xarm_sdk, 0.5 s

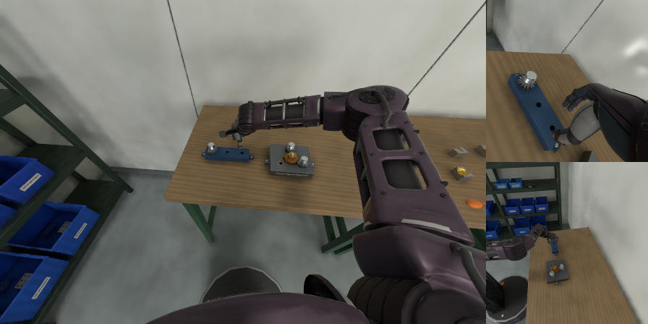R 584 -54 107, 0 0 -100, 99 14 0, 42, tips 12 12 104, 20 66 105, 6 66 105, -8 33 56, -18 32 50. Base. Head -8 51. Camera 127 -12 550, 62 -9 -78, -14 -99 0
arm.set_servo_cartesian([584.1, -54.4, 107.1, -179.8, 0.1, 98.1])
arm.set_gripper_position(440)
arm.move_thumb(12.4, 11.7, 104.3)
arm.move_index(19.9, 66.1, 105.0)
arm.move_middle(5.6, 66.1, 105.0)
arm.move_ring(-8.1, 33.4, 55.6)
arm.move_little(-17.6, 32.4, 49.7)
base.move(0.0, 0.0, 0.0)
head.move(-7.9, 51.0)

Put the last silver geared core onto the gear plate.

arm.set_servo_cartesian([609.2, 18.6, 100.0, -180.1, 0.0, 102.1])
arm.set_gripper_position(442)
arm.move_thumb(12.5, 11.8, 104.3)
arm.move_index(19.8, 65.9, 104.9)
arm.move_middle(5.5, 66.7, 104.6)
arm.move_little(-17.4, 32.4, 49.8)
base.move(0.1, 0.0, 0.0)
